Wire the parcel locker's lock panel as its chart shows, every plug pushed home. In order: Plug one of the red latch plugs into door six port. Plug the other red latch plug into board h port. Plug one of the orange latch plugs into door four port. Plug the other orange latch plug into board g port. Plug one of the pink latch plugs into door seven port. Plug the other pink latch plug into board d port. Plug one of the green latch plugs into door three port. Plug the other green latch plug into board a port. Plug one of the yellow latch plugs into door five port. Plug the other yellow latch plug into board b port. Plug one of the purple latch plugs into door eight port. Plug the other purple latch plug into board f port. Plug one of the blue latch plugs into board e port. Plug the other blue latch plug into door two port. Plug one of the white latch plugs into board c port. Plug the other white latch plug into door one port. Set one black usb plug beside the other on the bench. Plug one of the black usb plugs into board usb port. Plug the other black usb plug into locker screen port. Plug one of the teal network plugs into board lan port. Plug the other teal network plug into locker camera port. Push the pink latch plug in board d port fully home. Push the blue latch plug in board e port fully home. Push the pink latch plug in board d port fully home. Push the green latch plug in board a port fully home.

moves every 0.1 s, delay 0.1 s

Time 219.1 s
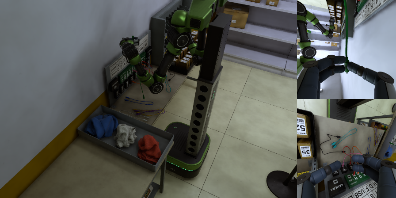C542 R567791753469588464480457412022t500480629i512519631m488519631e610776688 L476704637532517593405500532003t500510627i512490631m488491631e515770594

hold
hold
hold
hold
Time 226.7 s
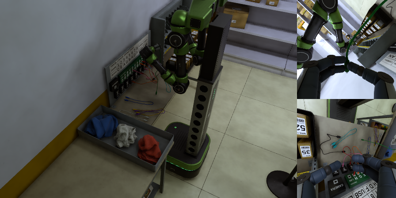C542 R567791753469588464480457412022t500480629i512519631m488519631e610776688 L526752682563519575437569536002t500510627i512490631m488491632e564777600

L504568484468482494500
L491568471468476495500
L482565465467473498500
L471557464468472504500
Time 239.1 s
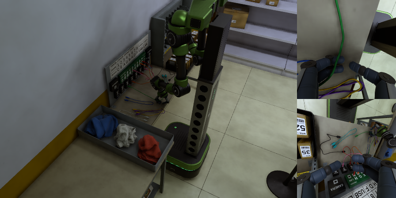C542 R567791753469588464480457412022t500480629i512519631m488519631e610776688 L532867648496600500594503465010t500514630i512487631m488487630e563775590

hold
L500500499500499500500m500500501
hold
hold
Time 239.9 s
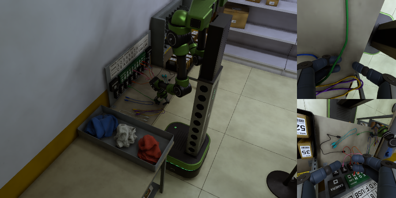C542 R567791753469588464480457412022t500480629i512519631m488519631e610776688 L531867647496600500595503468038t500528631i512474632m488471632e563775590

Lm500491504
Lm500501501
L499499500m500505500
L495499503m500504500
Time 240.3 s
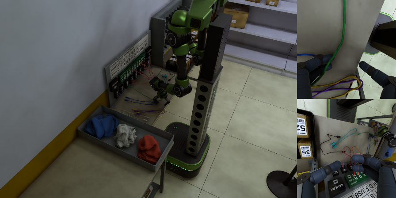C542 R567791753469588464480457412022t500480629i512519631m488519631e610776688 L531867647496600500595503468057t500537635i512465636m488462636e563775590

L491499506501500501500
L489500508501500503500
L488500509502500505500
L488500509503500506500
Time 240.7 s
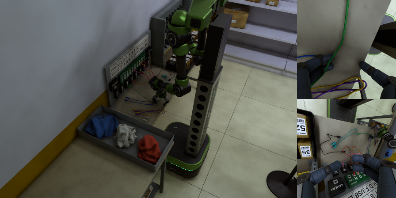C542 R567791753469588464480457412022t500480629i512519631m488519631e610776688 L527867650493600501595507468056t500537635i512465636m488464636e562776591

L490499508504500507500
L492497506505500508500
L495495503505500508500
L497493502505500509500
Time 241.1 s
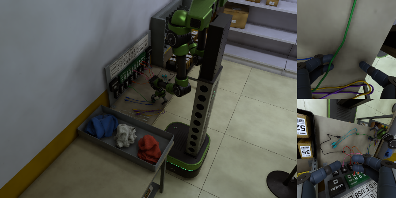C542 R567791753469588464480457412022t500480629i512519631m488519631e610776688 L525866652485599506594517469056t500537635i512465636m488464636e563775590

L499489501505500508500
L500483501505500508500
L501477503504500508500
L502471504504500507500
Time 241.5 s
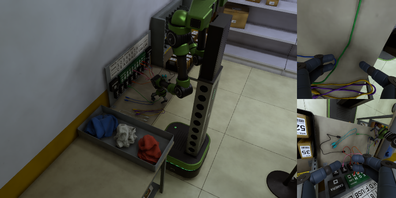C542 R567791753469588464480457412022t500480629i512519631m488519631e610776688 L524860653476596511592527470056t500537635i512465636m488464636e565774584

L504468508503500506500
L505467512502500504500
L506471514502500503500
L505478514
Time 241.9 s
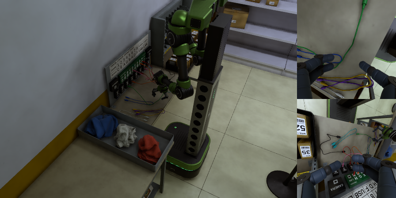C542 R567791753469588464480457412022t500480629i512519631m488519631e610776688 L526850657471595513590532471056t500537635i512465636m488464636e565773580

L504486511
L502492506500500500500
hold
hold
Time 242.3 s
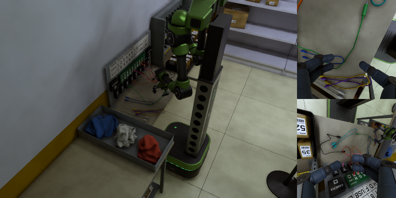C542 R567791753469588464480457412022t500480629i512519631m488519631e610776688 L526847659471595514590532471056t500537635i512465636m488464636e563773580

hold
hold
L502501503501506501500t500491495i500508495m500509495
L504502507503513503500t500488495i500511495m500512495
L506503510505523505500t500489496i500511496m500511496
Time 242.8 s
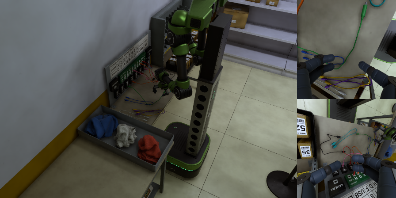C542 R567791753469588464480457412022t500480629i512519631m488519631e610776688 L527848660470594518587534464039t500529631i512472632m488473631e563773580

L507504512507531507500t500492498i500508498m500507498
L508505513508539509500t500494499i500506499m500506499
L509505515509544511500t500495500i500505500m500505500
L509505515508548512500t500497498i500503499m500502499
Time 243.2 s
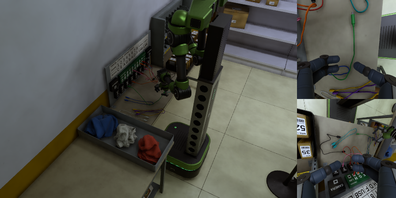C542 R567791753469588464480457412022t500480629i512519631m488519631e610776688 L529849665472589536565545438026t500522630i512479631m488479630e561772577

L508504515507550512500t500498500i500502500m500502500
L507504514506551513500t500496498i500503499m500502499
L507504514504551513500t500499501i500501501m500501501
L507504514503551514500t500498499i500502499m500502499
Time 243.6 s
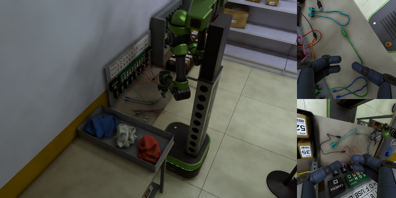C542 R567791753469588464480457412022t500480629i512519631m488519631e610776688 L531850670486583555515556419021t500519628i512482630m488481630e560771575

L507504514501551514500t500501501i500499500m500500501
L506504514499551515500
L506503514498550515500
L506503514497550516500
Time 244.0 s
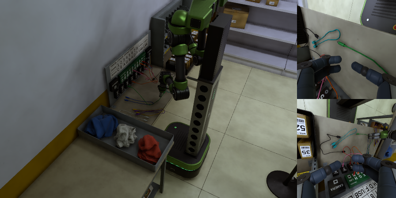C542 R567791753469588464480457412022t500480629i512519631m488519631e610776688 L534852675506582557460554426022t500519629i512481630m488481631e558772576

L506503514496550516500
L506503514494550517500
L506503515493549518500
L507503515492548519500
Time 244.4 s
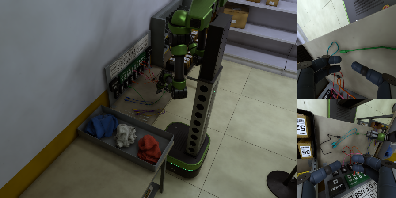C542 R567791753469588464480457412022t500480629i512519631m488519631e610776688 L536853680520587544417539460022t500520629i512481630m488481631e555774581

L507503516492548519500
L508504517491548520500
L508505517491546520500
L508505516490542518500
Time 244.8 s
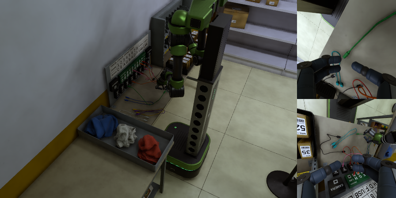C542 R567791753469588464480457412022t500480629i512519631m488519631e610776688 L539854685518595524402517508022t500520629i512481630m488481631e551776587

L508506514491536516500
L507510511493525512500
L505514508496516507500
L503511505498508504500
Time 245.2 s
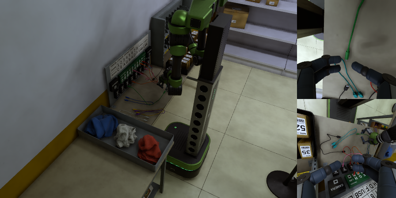C542 R567791753469588464480457412022t500480629i512519631m488519631e610776688 L540858689509599511408504539022t500520629i512481630m488481631e550777594

hold
L501502500
hold
hold
L500508498
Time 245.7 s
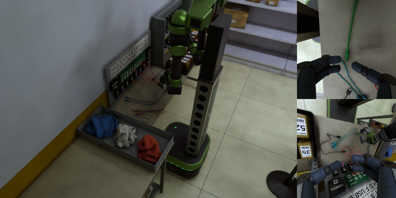C542 R567791753469588464480457412022t500480629i512519631m488519631e610776688 L541859690508599510409503542022t500520629i512481630m488481631e550777595

L500516498
L500522497500499499500
L500523498
L500521498
